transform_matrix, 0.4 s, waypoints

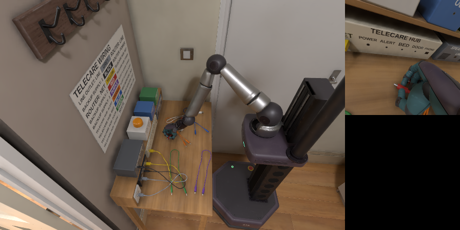R 587 -59 799, 13 22 -97, 88 -47 1, 1, tips 18 35 106, 19 56 108, 7 44 69, -9 40 62, -21 40 56. Base. Camera 394 685 1845, 14 -67 -73, -99 -13 -6
matrix: 0.457 0.881 0.127 0.587 0.852 -0.474 0.222 -0.059 0.256 0.006 -0.967 0.799; gripper: 0.001; thumb: 0.018 0.035 0.106; index: 0.019 0.056 0.108; middle: 0.007 0.044 0.069; ring: -0.009 0.040 0.062; little: -0.021 0.040 0.056
base: 0.000 0.000 0.000

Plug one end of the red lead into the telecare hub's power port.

matrix: 0.459 0.880 0.122 0.586 0.851 -0.474 0.227 -0.059 0.257 0.000 -0.966 0.797; gripper: 0.000; thumb: 0.019 0.043 0.102; index: 0.020 0.049 0.104; middle: 0.007 0.044 0.065; ring: -0.010 0.041 0.057; little: -0.021 0.041 0.053
